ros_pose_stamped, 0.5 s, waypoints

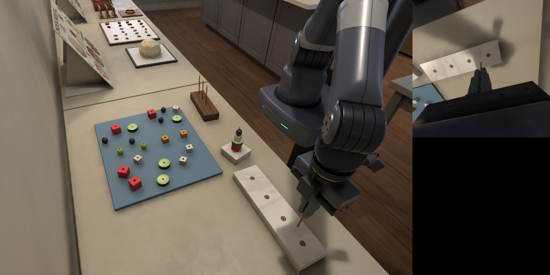R 377 387 134, 0 -1 -100, 0 100 -1, 3. Base. Camera 714 554 590, -35 -66 -66, -90 43 5
pose: {position: {x: 0.3773, y: 0.3872, z: 0.1343}, orientation: {x: -0.001, y: -1.000, z: 0.003, w: 0.001}}
gripper: {position: 0.0030}
base: {forward: 0.0000, left: 0.0000, turn_left: 0.000}

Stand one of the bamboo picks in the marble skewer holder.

pose: {position: {x: 0.3710, y: 0.4164, z: 0.1149}, orientation: {x: -0.001, y: -1.000, z: 0.002, w: 0.002}}
gripper: {position: 0.0008}
